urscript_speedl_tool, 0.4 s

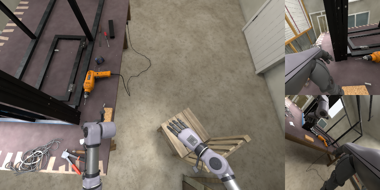R 187 717 56, -14 91 39, -70 -37 60, 96, tips 15 -12 123, 26 105 124, 5 106 125, -16 106 122, -40 102 103. L -291 776 128, -11 91 40, 97 1 25, 88, tips 15 5 124, 25 -98 125, 5 -98 125, -15 -98 122, -38 -96 106. Base. Camera 949, 0 93 36, 100 0 0

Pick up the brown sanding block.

speedl(in_tool([0.000, 0.000, 0.000, 0.00, 0.00, 0.00]), a=5) # right
rq_move(0) # right
set_thumb([0.000, 0.000, 0.000]) # right
set_index([0.000, 0.000, 0.000]) # right
set_middle([0.000, 0.000, 0.000]) # right
set_ring([0.000, 0.000, 0.000]) # right
set_little([0.000, 0.000, 0.000]) # right
speedl(in_tool([0.000, 0.000, 0.000, 0.00, 0.00, 0.00]), a=5) # left
rq_move(22) # left
set_thumb([0.000, 0.000, 0.000]) # left
set_index([0.000, 0.000, 0.000]) # left
set_middle([0.000, 0.000, 0.000]) # left
set_ring([0.000, 0.000, 0.000]) # left
set_little([0.000, 0.000, 0.000]) # left
set_base([-0.063, 0.118, -0.408])
